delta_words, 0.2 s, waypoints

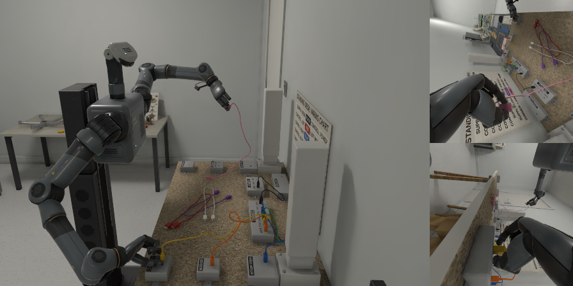R -189 754 962, 88 47 8, 7 -30 95, 11, tips 17 27 123, 25 66 125, 6 44 75, -13 40 66. L 64 404 1679, 64 76 9, -6 -7 100, 1, tips 17 -34 123, 24 -58 125, 6 -45 63, -14 -43 56. Base. Camera 808, 0 34 94, 100 0 0

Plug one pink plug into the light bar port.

R right 0 tipaway 0 open 1t500500500i500500500m500500500r500500500 L right 60 down 50 near 10 tipnear 5 ccw 4 tipright 5 close 1t505481493i498518492m500500499r500500500 B500500500
